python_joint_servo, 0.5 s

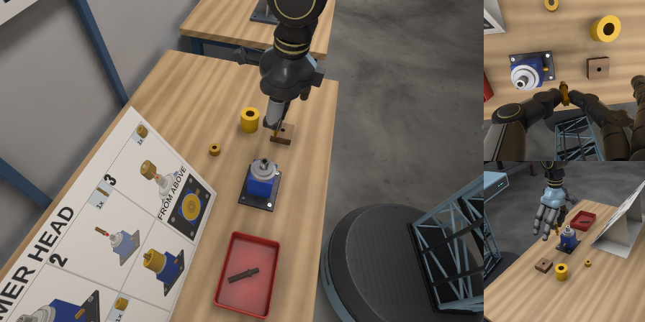R joints -9 27 -22 115 10 40 93, 629 -103 182, -2 -6 -100, -36 -93 6, 6, tips 0 -15 175, 30 102 173, 0 14 177, -30 96 176. Torso joints 517. Camera 696 323 618, 2 -57 -82, -100 -6 2
arm.servo_j([-0.162, 0.476, -0.381, 2.008, 0.170, 0.702, 1.626])
arm.gripper.move(0.006)
arm.move_thumb(0.000, -0.015, 0.175)
arm.move_index(0.030, 0.102, 0.173)
arm.move_middle(0.000, 0.014, 0.177)
arm.move_ring(-0.030, 0.096, 0.176)
torso.move(0.517)

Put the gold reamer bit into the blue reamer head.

arm.servo_j([-0.288, 0.467, -0.380, 1.944, 0.153, 0.781, 1.763])
arm.gripper.move(0.000)
arm.move_thumb(0.000, -0.003, 0.170)
arm.move_index(0.030, 0.097, 0.175)
arm.move_middle(0.000, -0.006, 0.168)
arm.move_ring(-0.030, 0.095, 0.176)
